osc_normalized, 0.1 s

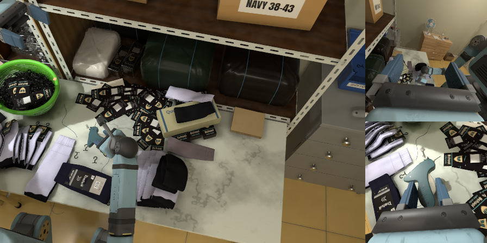R 518 -105 87, 32 69 -65, 91 -42 0, 41. L 609 31 537, -21 -98 -7, -97 20 12, 94. Camera 110 -441 1170, 45 5 -89, 20 -98 4

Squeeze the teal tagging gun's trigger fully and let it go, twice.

[0.000, 0.000, 0.000, 0.000, 0.000, 0.000, 0.15, 0.000, 0.000, 0.000, 0.000, 0.000, 0.000, -1.00]
